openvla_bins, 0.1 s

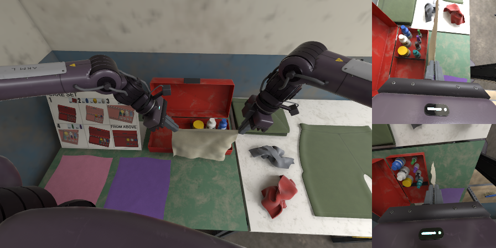R 201 21 586, -26 59 77, -3 79 -62, 2. L -41 13 587, 58 51 63, -3 79 -61, 2. Base. Head 17 52. Camera 757, 0 -62 -79

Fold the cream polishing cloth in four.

128 128 128 128 128 128 0 128 128 128 128 128 128 0 128 128 128 128 128
